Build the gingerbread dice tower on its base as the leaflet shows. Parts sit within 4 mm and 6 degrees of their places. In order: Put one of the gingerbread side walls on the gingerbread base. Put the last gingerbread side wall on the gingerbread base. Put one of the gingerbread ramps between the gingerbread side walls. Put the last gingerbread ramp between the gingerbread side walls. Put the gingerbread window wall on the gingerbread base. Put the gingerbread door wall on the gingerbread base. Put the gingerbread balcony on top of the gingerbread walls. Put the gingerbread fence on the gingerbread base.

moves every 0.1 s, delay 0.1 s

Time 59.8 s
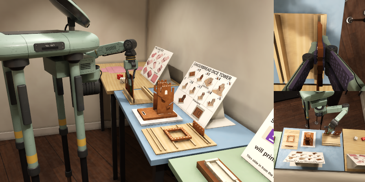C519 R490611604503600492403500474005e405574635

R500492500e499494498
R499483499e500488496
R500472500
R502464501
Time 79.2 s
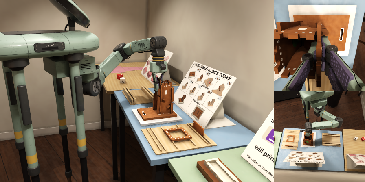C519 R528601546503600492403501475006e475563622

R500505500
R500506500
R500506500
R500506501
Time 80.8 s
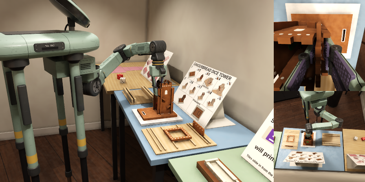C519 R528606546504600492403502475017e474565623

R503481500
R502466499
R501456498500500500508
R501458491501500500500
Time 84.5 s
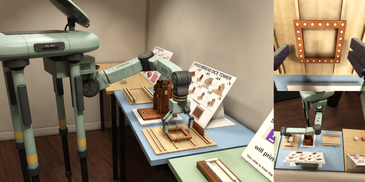C519 R546634485500600500403500475112e514569570

R499513500
R500505500
hold
R500500500
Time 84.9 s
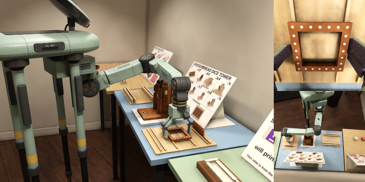C519 R545638485500600499403500475112e514571570

R500500500500500500478
hold
hold
hold
hold
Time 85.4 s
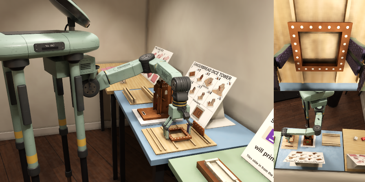C519 R545638485500600499403500475100e514571570

hold
hold
hold
hold
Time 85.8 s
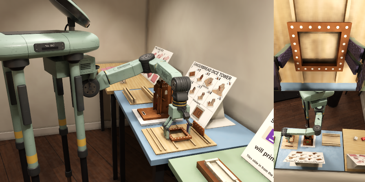C519 R545638485500600499403500475099e514571570

hold
R500492501
R500481502
R499469505e497494504
R498460510500500499500e496496509
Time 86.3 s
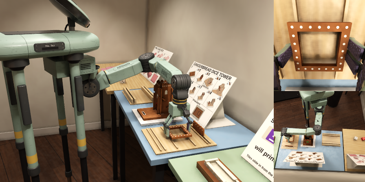C519 R545632486501600499403500475099e513568572

R499456518499500498500e491490517
R499454526499500498500
R497454530499500498500
R494454530499500498500
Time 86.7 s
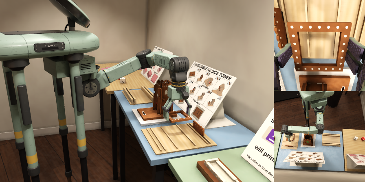C519 R545612495504600497403503475099e508562581

R495455531499500498500
R496458533499500498500
R495466535
R493474538500500499500
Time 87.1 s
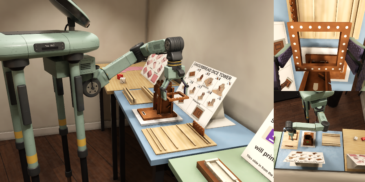C519 R543593509507600495403506475099e499556592

R490484544
R487493550
R488498553
R490500553
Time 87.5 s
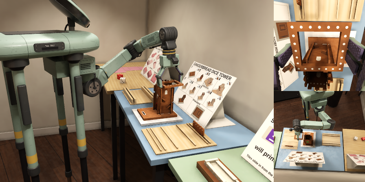C519 R539587530509599495403507475099e488557608

R492501545
R494502534e478504520
R496503521e485501512
R497503510e492502507
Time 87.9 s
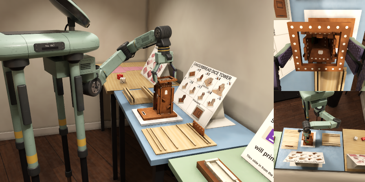C519 R536588548508600495403507475099e478560617

R498502504500500500500e497502503
Re498500501
hold
hold
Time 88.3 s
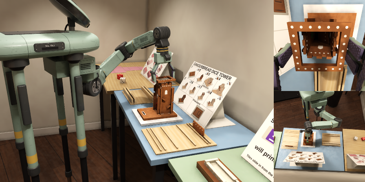C519 R535588549508600495403507475099e477560618

R500501499
R500504498500501500500
R501505497
R501505498
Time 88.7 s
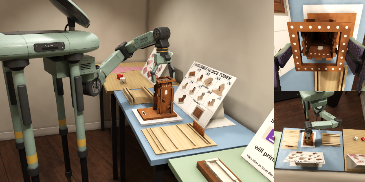C519 R535590548508600495403507476099e478560618

R501504499
R503502499
R503502499501500501500
R502503499503500503500
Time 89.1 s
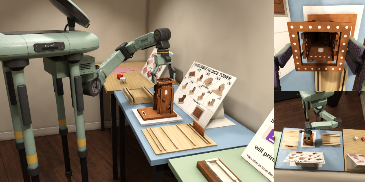C519 R536591548507600495403506476099e479561618

R500500500500500500500
hold
hold
hold
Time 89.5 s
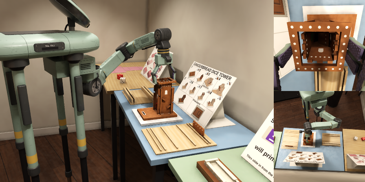C519 R536591548507600495403506476099e479561618

hold
hold
R500498500500500499500
R499496500
R498495500
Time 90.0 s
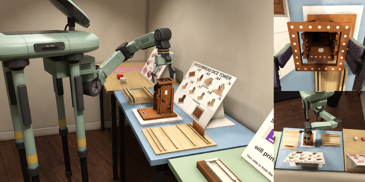C519 R536590548508600495403506476099e479560618

R498495500500499499500
hold
R499499500500500500500
hold
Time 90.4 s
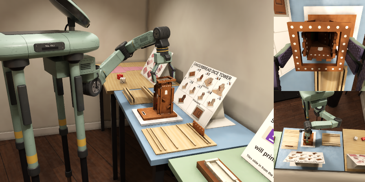C519 R535588548509599495403507475099e478560618

hold
hold
R500502500
R500504500
R500505500501500500500
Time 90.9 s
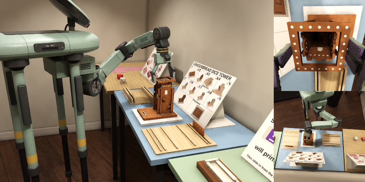C519 R535589548509599495403507475099e478560618

R501504500
R502502500
R503501500500500501500
R502502499501500503500
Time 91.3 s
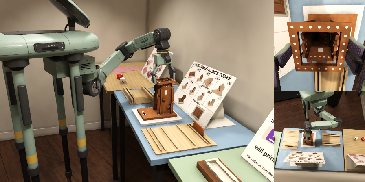C519 R536590548508600495403507476099e479560617

R501503499503500504500
R501504500503500504500
R500500501500500500500
hold
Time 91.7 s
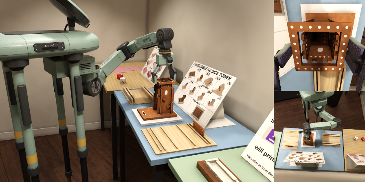C519 R536590548504600497403503476099e480560616

hold
hold
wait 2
R499498499501500500500
R498495499501500499500
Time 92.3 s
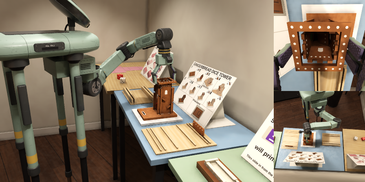C519 R536590548505600497403504476099e480559616

R498494500500500498500
R498495501
R499497500500500499500
hold
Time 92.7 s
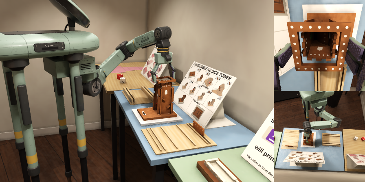C519 R535588548507600497403506476099e479558616

hold
hold
R500501500499500500500
R500504500
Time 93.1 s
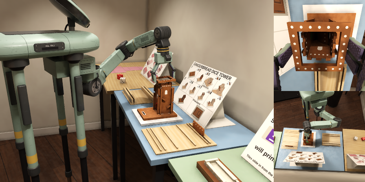C519 R535588548507600497403506476099e479559616

R500505500499500499500
R501504500
R501502500
R502502499500500501500
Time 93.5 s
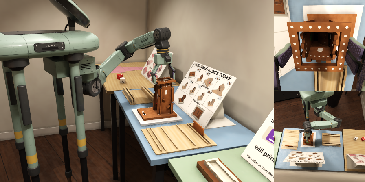C519 R535590548508600496403507476099e478560617

R502502498501500502500
R501502499502500503500
R500502499503500504500
R500504500503500505500
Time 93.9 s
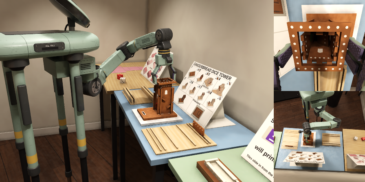C519 R536591547504600499403503476099e481559615

R500505500
R500505500501500501500
R499504500
R500504500
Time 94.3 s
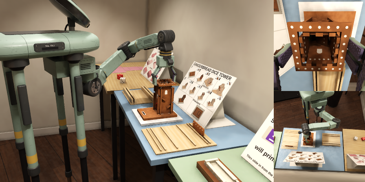C519 R535593547501600501403501476099e482559614

R500505500
R500505500
R500505500
R501506500
